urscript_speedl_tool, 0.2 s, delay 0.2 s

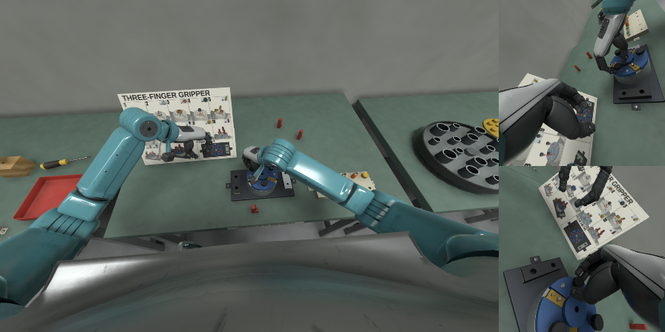R 10 548 332, 1 100 0, -54 1 84, 23, tips 14 28 124, 23 67 125, 6 65 125. L -173 479 357, 0 100 0, -71 0 -70, 30, tips 15 -24 124, 24 -70 125, 6 -69 125. Base. Camera 650, 0 85 53, 100 0 0

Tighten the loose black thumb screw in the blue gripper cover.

speedl(in_tool([-0.002, 0.000, -0.001, 0.02, 0.01, -1.96]), a=5) # right
rq_move(188) # right
set_thumb([0.000, 0.000, 0.000]) # right
set_index([0.000, 0.007, 0.000]) # right
set_middle([0.000, 0.006, 0.000]) # right
speedl(in_tool([0.000, 0.000, 0.000, 0.00, 0.00, 0.00]), a=5) # left
rq_move(175) # left
set_thumb([0.000, 0.000, 0.000]) # left
set_index([0.000, 0.000, 0.000]) # left
set_middle([0.000, 0.000, 0.000]) # left
set_base([0.000, 0.000, 0.00])
